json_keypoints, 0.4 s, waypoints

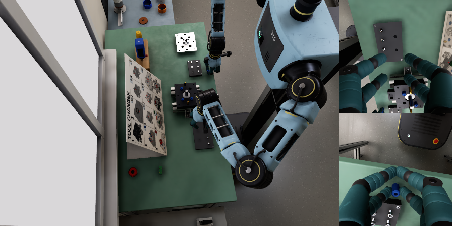R 219 -219 863, 0 0 -100, -19 98 0, 0, tips 19 -4 130, 19 7 130, -19 13 131, -19 -12 131. L 333 145 1017, 0 0 -100, 100 -8 0, 26, tips 19 21 131, 19 -21 131, -19 -21 131, -19 21 131. Base. Camera 482 577 2106, -1 -41 -91, -100 8 -2
{"right": {"points": [219.3, -218.6, 982.8, 221.1, -228.6, 862.8, 217.2, -209.0, 862.8], "thumb": [18.6, -4.1, 130.1], "index": [18.6, 6.9, 130.4], "middle": [-18.6, 12.6, 131.0], "ring": [-18.6, -12.0, 131.2]}, "left": {"points": [333.1, 144.4, 1136.8, 355.9, 142.7, 1016.8, 310.2, 146.3, 1016.8], "thumb": [18.6, 20.9, 131.2], "index": [18.6, -21.1, 131.0], "middle": [-18.6, -20.9, 130.7], "ring": [-18.6, 21.3, 130.9]}, "base": [0.0, 0.0, 0.000]}

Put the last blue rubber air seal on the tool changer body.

{"right": {"points": [222.6, -213.9, 1025.2, 224.4, -224.0, 905.2, 220.6, -204.2, 905.2], "thumb": [18.6, 3.7, 126.1], "index": [18.6, -5.8, 123.9], "middle": [-18.6, -2.3, 124.3], "ring": [-18.6, 3.5, 124.3]}, "left": {"points": [333.0, 144.3, 1137.0, 356.1, 142.6, 1017.0, 309.9, 146.3, 1017.0], "thumb": [18.6, 21.1, 130.5], "index": [18.6, -21.2, 130.9], "middle": [-18.6, -21.0, 130.6], "ring": [-18.6, 21.2, 130.7]}, "base": [0.0, -0.1, 0.000]}
